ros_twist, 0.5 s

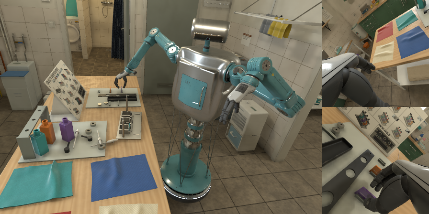R 268 -589 55, 0 0 -100, 84 -54 0, 28, tips 15 26 124, 21 68 125, 5 68 126. L 410 393 332, 0 0 -100, -100 0 0, 96, tips 15 12 123, 21 -106 124, 4 -106 125. Base. Camera 1119 664 740, -64 -59 -49, -71 70 8

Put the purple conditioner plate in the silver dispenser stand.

right_twist: {linear: {x: 0.000, y: 0.000, z: -0.002}, angular: {x: 0.00, y: 0.00, z: 0.00}}
right_gripper: {position: 0.018}
right_thumb: {thumb_x: 0.000, thumb_y: 0.009, thumb_z: 0.000}
right_index: {index_x: 0.000, index_y: -0.007, index_z: 0.000}
right_middle: {middle_x: -0.002, middle_y: -0.012, middle_z: 0.000}
left_twist: {linear: {x: 0.000, y: 0.000, z: 0.000}, angular: {x: 0.00, y: 0.00, z: 0.00}}
left_gripper: {position: 0.096}
left_thumb: {thumb_x: 0.000, thumb_y: 0.000, thumb_z: 0.000}
left_index: {index_x: 0.000, index_y: 0.000, index_z: 0.000}
left_middle: {middle_x: 0.000, middle_y: 0.000, middle_z: 0.000}
cmd_vel: {linear: {x: 0.000, y: 0.000}, angular: {z: 0.000}}
